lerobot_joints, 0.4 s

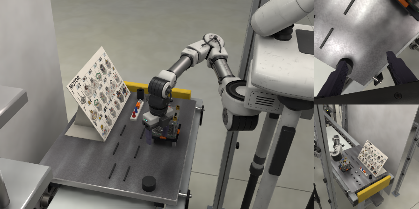R joints 68 106 -80 142 -72 83 109, 529 31 151, 0 0 -100, -57 -82 0, 69. Torso joints 685. Base. Camera 281 991 965, 21 -80 -56, -96 -28 3
{"j1.pos": 68.0, "j2.pos": 106.4, "j3.pos": -79.9, "j4.pos": 142.3, "j5.pos": -72.2, "j6.pos": 83.2, "j7.pos": 109.2, "grip.pos": 63, "t1.pos": 684.5, "forward.pos": 0.0, "left.pos": 0.0, "turn_left.pos": 0.0}

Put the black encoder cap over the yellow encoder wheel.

{"j1.pos": 50.3, "j2.pos": 104.4, "j3.pos": -88.6, "j4.pos": 140.9, "j5.pos": -79.7, "j6.pos": 79.6, "j7.pos": 108.2, "grip.pos": 63, "t1.pos": 684.7, "forward.pos": 0.0, "left.pos": 0.0, "turn_left.pos": 0.0}
